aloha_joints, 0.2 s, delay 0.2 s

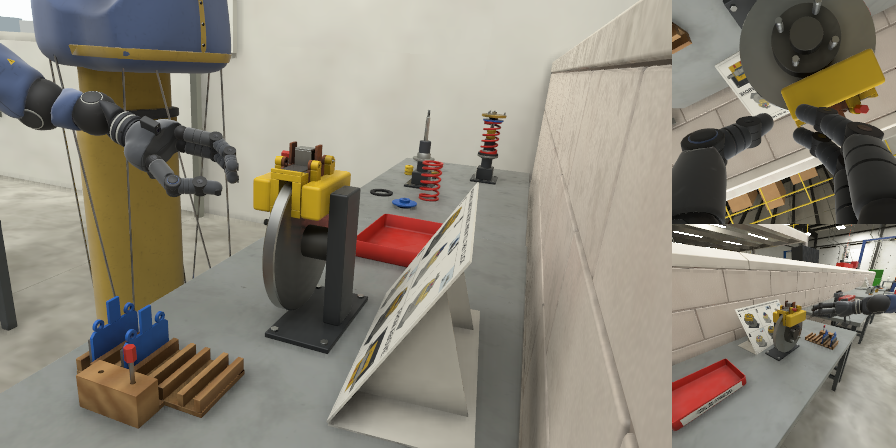R joints 56 74 -109 121 36 -24 1, 711 -353 266, 90 30 -32, -13 88 46, 24, tips 0 -24 176, 15 23 178, -15 22 178. Torso joints 886. Base. Camera 1347 -891 463, -56 77 -31, 80 60 6
[0.984, 1.288, -1.908, 2.104, 0.637, -0.415, 0.018, 0.16, 0.000, -0.024, 0.176, 0.015, 0.023, 0.178, -0.015, 0.022, 0.178, 0.886, 0.000, 0.000, 0.000]

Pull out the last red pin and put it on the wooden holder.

[0.811, 1.090, -1.904, 2.089, 1.127, -0.295, -0.382, 0.16, 0.000, -0.024, 0.176, 0.015, 0.023, 0.178, -0.015, 0.022, 0.178, 0.886, 0.000, 0.000, 0.000]
